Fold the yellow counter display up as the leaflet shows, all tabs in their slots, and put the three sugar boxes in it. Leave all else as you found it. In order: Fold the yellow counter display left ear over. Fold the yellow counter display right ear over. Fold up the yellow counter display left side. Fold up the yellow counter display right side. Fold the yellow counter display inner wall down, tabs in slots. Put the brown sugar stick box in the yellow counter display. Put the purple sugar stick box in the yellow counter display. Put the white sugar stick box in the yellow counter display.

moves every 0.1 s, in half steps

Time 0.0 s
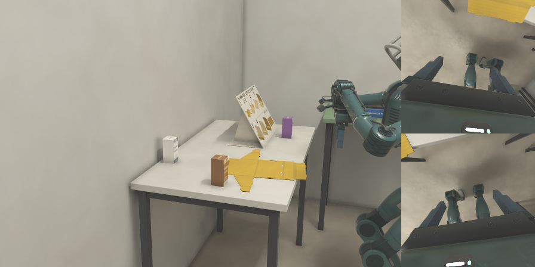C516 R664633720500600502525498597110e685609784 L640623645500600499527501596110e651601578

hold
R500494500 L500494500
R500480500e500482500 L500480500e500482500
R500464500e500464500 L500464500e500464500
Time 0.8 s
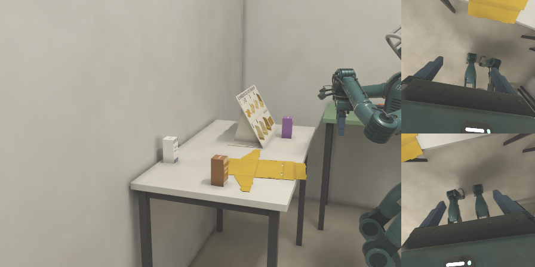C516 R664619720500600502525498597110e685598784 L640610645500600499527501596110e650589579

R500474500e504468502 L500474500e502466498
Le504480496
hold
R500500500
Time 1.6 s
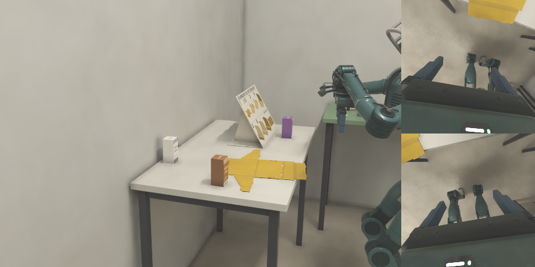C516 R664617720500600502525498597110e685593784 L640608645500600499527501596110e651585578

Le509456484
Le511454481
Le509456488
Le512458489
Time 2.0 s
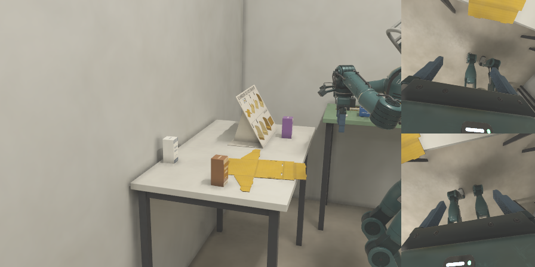C516 R664617720500600502525498597110e685593784 L640608645500600499527501596110e653577575

Le513454487
L500498500e514456489
Le512460493
Le512462495
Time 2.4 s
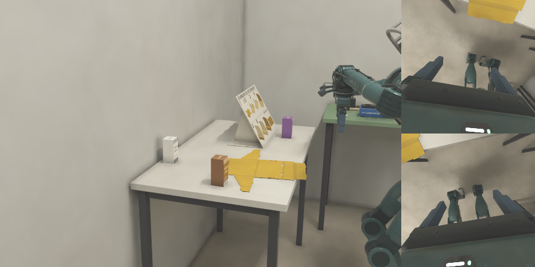C516 R664617720500600502525498597110e685593784 L640608645500600499527501596110e655567573

Le512464495
hold
hold
hold
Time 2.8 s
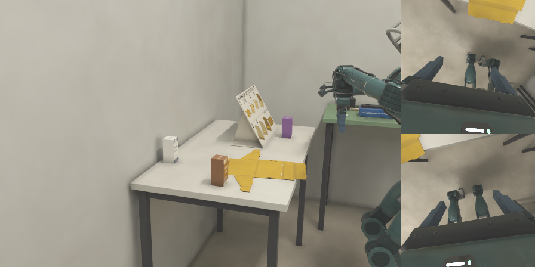C516 R664617720500600502525498597110e685593784 L640608645500600499527501596110e657563573

Re500492502
Re505464516
Re507444520
Re509438520
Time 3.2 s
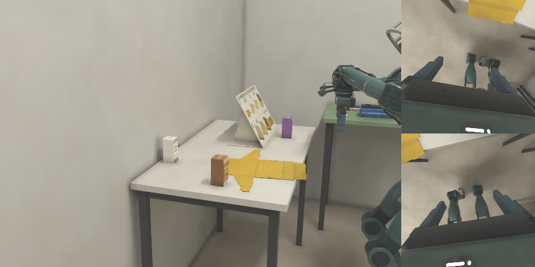C516 R664617720500600503525497597110e686587787 L640608645500600499527501596110e657563573

Re511438520
Re513434515
Re510434508
hold
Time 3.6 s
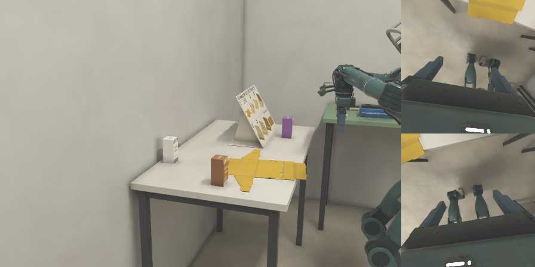C516 R664617720500600503525497597110e688573790 L640607645500600499527501596110e657563573

Re504482502
hold
hold
hold
hold
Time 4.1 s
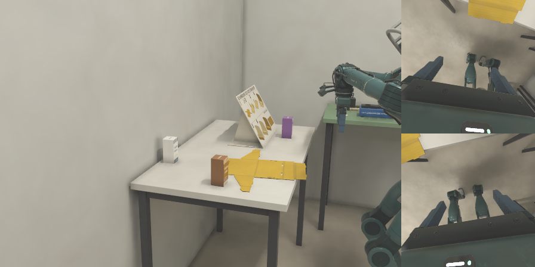C516 R664617720500600502525498597110e688571790 L640608645500600499527501596110e657563573

E487506
E465518
E445528
E442529
